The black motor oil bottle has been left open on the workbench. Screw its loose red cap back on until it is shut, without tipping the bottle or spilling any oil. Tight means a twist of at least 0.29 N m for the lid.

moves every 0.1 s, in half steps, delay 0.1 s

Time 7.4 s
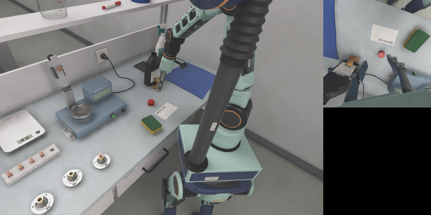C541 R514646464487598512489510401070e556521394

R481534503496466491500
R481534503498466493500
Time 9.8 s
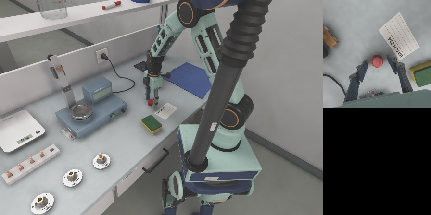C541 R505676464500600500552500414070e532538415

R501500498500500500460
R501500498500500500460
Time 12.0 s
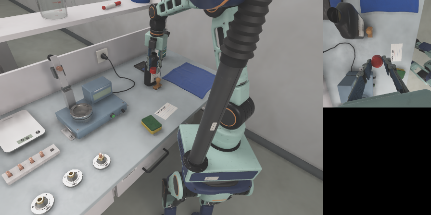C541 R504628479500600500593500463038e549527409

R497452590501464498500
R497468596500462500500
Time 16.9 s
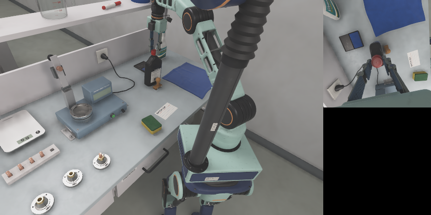C541 R504625519500600501569501428038e540552439

R498536499498594501500
R498536501498592501500
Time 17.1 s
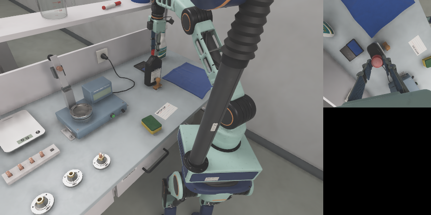C541 R504625519500600501540501408038e539552438

R498538501498592501500
R498538499498592501500
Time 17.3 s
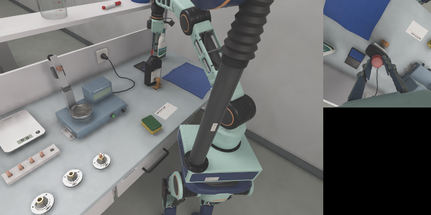C541 R504625519500600501507501400038e537553438

R498538499498592501500
R498538499498594501500
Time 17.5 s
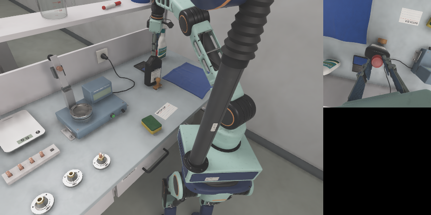C541 R504625519500600501473501404038e536553437

R498538499496594499500
R498538499496594499500
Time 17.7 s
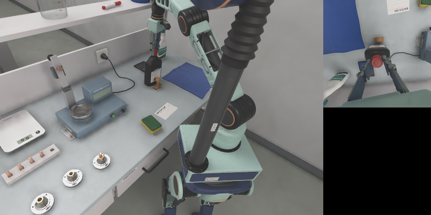C541 R504625519499600501441501419038e535553437

R498538499496592501500
R498538499496592501500
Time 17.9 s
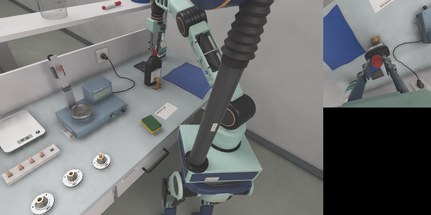C541 R504625519500600502417501444038e534553436

R498538499496594501500
R498538499496592501500
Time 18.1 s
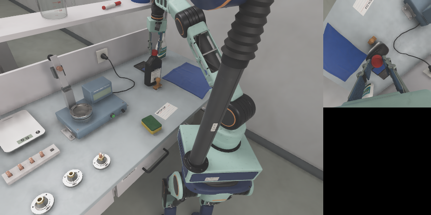C541 R504625519500600502403500476038e533554436

R498538499496592501500
R498538499495594503500
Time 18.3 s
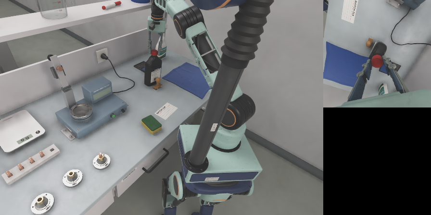C541 R504625519500600502401500510038e531554435

R498538499495594503500
R498538499496588501500
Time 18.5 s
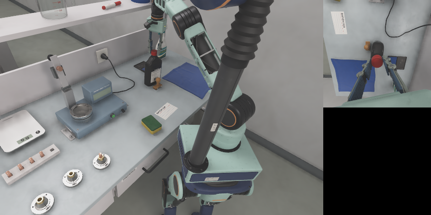C541 R504625519500600502410499544038e530555435

R498536499496582501500
R498536499497568503500
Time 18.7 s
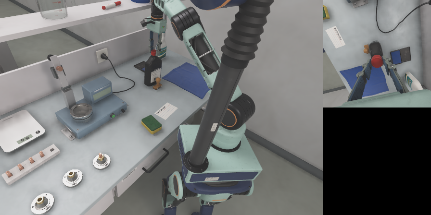C541 R504625519501600501429500571038e529556435

R498538499497556503500
R498538499498546501500
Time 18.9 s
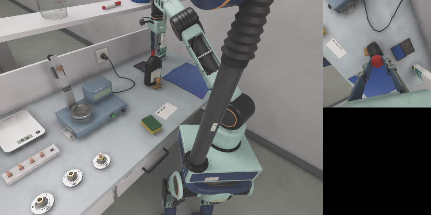C541 R504625519500600501448499585038e528556434

R496538501498536501500
R498536501498528501500
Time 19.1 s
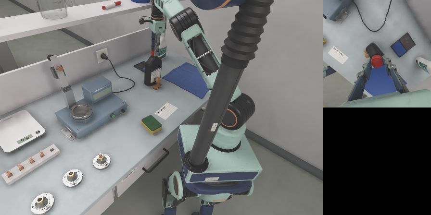C541 R504625519500600501462499592038e528556434

R498536499496526501500
R498536499496522501500
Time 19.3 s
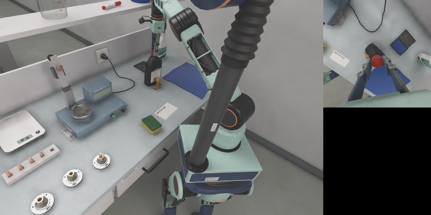C541 R504625519500600501470499595038e528557434

R498538499498518501500
R496538499498514501500
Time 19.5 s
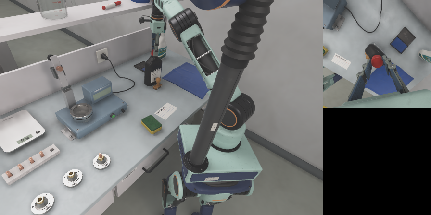C541 R504626519500600501477499597038e527557434

hold
hold
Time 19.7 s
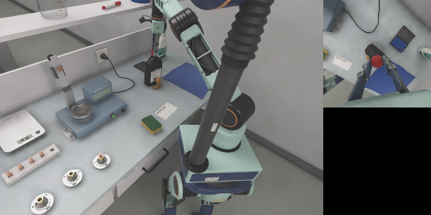C541 R505626519500600501480499598038e527557434

R496538501498504499500
R496538501496508499500
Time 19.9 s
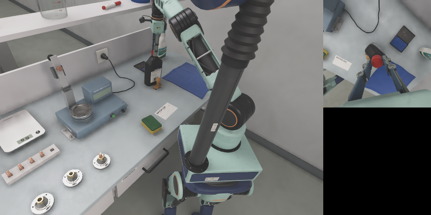C541 R505626519500600501480499598038e527557434

R496538501496512499500
R496540501498514501500
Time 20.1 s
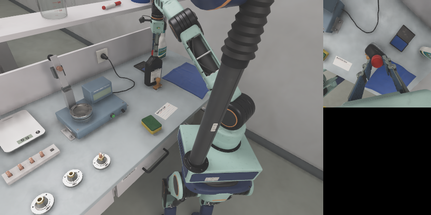C541 R505626519500600501483499599038e527557434

R496540499498512501500
hold
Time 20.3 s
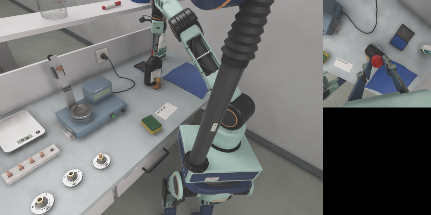C541 R505626519499600501487499599038e527557434

R496538501496504499500
hold
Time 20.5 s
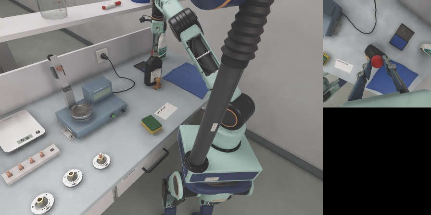C541 R504626519499600501489499599038e527557434

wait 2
R496534501
R496532501498504499500
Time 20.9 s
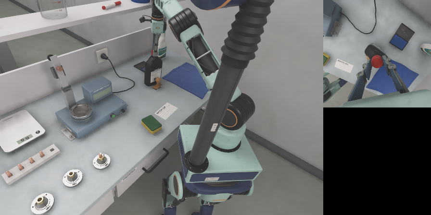C541 R504626519500600501489499599038e527557434

R496532499498508499500
R496530499498510499500
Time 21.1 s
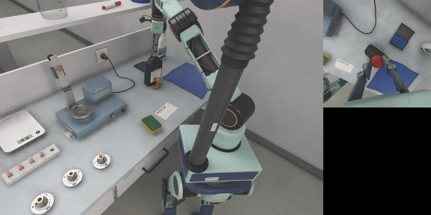C541 R505626519500600501490499599038e527557434

R496530501498510499500
R496530501498512499500
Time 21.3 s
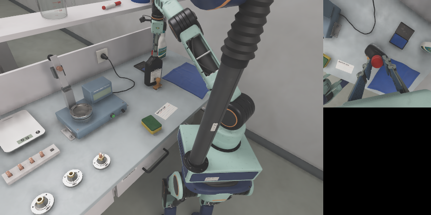C541 R505626519500600501493499600038e527557434

R496530501498512499500
R496530501498510499500
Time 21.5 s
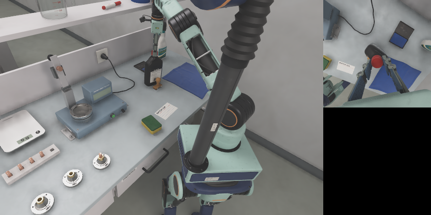C541 R505626519500600501496499600038e527557434

hold
hold
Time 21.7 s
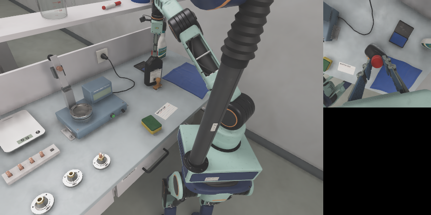C541 R505626519500600501499499600038e527557434

R496518501
R496508501498502499524
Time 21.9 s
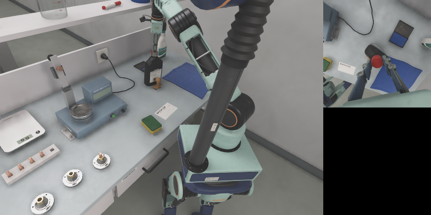C541 R505626519500600501499499600038e527557434

R496504501
hold
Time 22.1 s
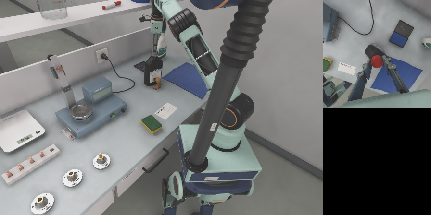C541 R504626519500600500499500600041e527557434

hold
hold
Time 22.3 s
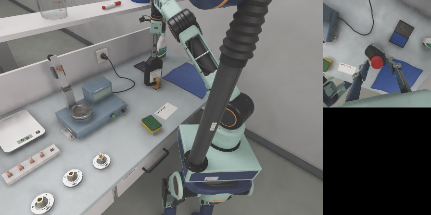C541 R504626519500600500500500600062e527558434

hold
hold
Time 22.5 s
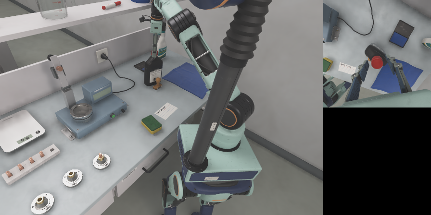C541 R504626519500600500500500600062e527558434

hold
R500478500
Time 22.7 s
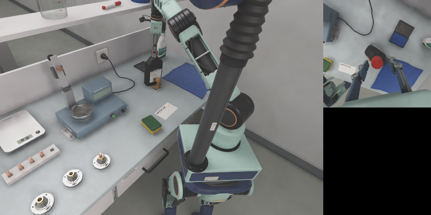C541 R504626519500600500500500600062e527558434

R500454500502500501500
R504438499514500508500
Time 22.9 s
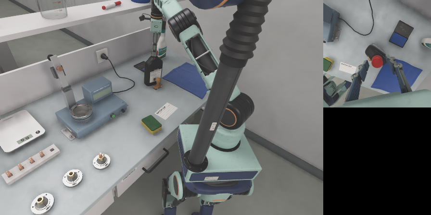C541 R504623519500600500500500600062e527557434

R510432494527500514500
R517430484533500517500
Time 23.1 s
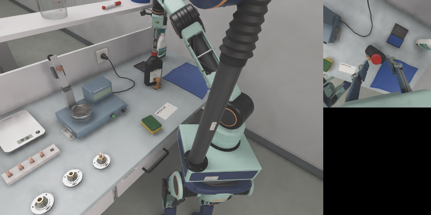C541 R504616519496600507500493600062e528553431

R524438479531500516500
R531446477531500515500
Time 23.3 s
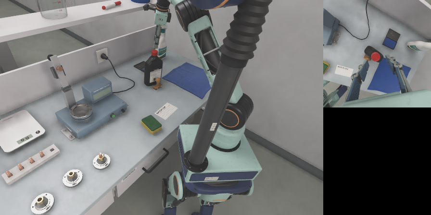C541 R506609517490598520501480598062e531542420

R532456473528500512500
R520476480515500506500
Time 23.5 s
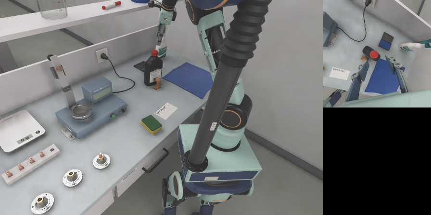C541 R510603514485594531502469595062e537533409

hold
R499504502
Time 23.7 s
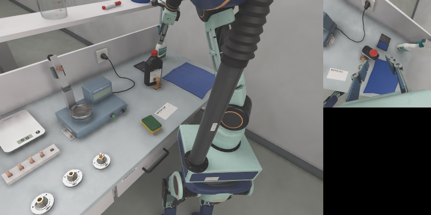C541 R512601513483592535503465593062e541528402

R500502500
hold
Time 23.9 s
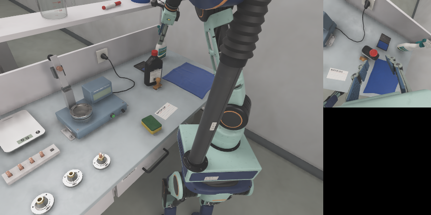C541 R511601513483592535503465594062e541528402

hold
hold
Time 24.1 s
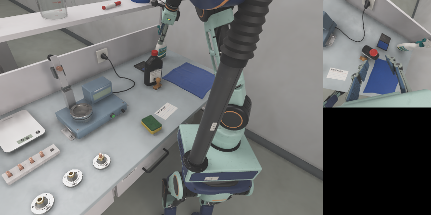C541 R512601513483592535503465594062e541528402

hold
hold
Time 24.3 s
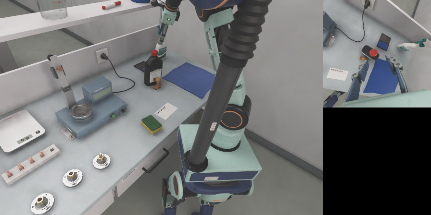C541 R512601513483592535503465594062e541528402

hold
hold
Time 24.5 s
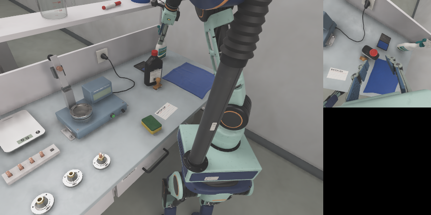C541 R512601513483592535503465594062e541528402

hold
hold
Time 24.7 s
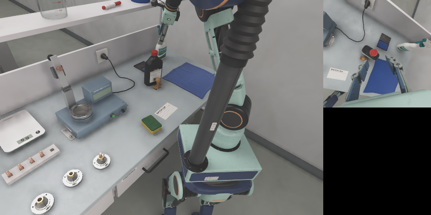C541 R512601513483592535503465594062e541528402

hold
hold
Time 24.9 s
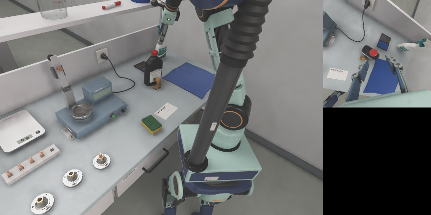C541 R512601513483592535503465594062e541528402

done
